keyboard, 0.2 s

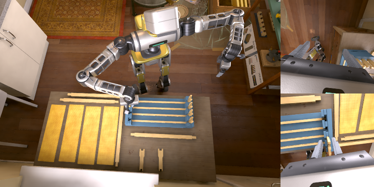R -122 1098 297, -10 99 -7, -99 -10 -9, 30. L 478 1043 536, 0 100 0, -22 0 -98, 110. Base. Camera 1293, -4 94 33, 100 5 0

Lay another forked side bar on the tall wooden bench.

R> a5 r7 w19 i2 e5 l4
